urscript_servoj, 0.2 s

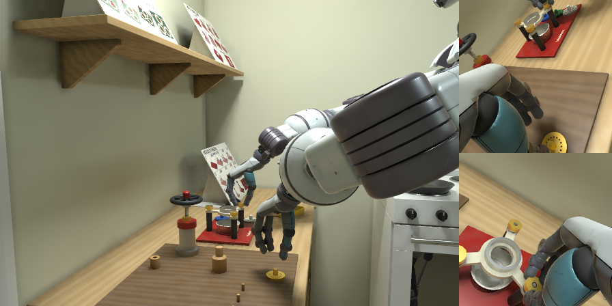R joints 91 50 -95 103 42 -58 69, 750 -198 114, -1 1 -100, 100 1 -1, 17, tips 22 38 153, 34 75 154, 9 75 154. L joints 80 62 -94 129 34 -51 51, 528 151 86, 0 1 -100, -85 53 0, 40, tips 21 -28 153, 34 -88 154, 9 -88 154. Torso joints 525. Base. Camera 281 1089 457, 37 -92 -12, -93 -37 -1
servoj([1.5911, 0.8674, -1.6520, 1.7959, 0.7332, -1.0166, 1.1958]) # right
rq_move(220) # right
set_thumb([0.022, 0.038, 0.153]) # right
set_index([0.034, 0.075, 0.154]) # right
set_middle([0.009, 0.075, 0.154]) # right
servoj([1.3972, 1.0883, -1.6400, 2.2485, 0.5940, -0.8832, 0.8930]) # left
rq_move(170) # left
set_thumb([0.021, -0.028, 0.153]) # left
set_index([0.034, -0.088, 0.154]) # left
set_middle([0.009, -0.088, 0.154]) # left
set_torso([0.525])
set_base([0.000, 0.000, 0.0000])

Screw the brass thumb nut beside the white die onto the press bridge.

servoj([1.5709, 0.8002, -1.6202, 1.7997, 0.6608, -1.2930, 1.5301]) # right
rq_move(252) # right
set_thumb([0.025, 0.050, 0.150]) # right
set_index([0.033, 0.069, 0.152]) # right
set_middle([0.009, 0.067, 0.151]) # right
servoj([1.4000, 1.0904, -1.6381, 2.2515, 0.5950, -0.8845, 0.8925]) # left
set_index([0.034, -0.087, 0.154]) # left
set_torso([0.524])
set_base([0.000, 0.000, -0.0001])
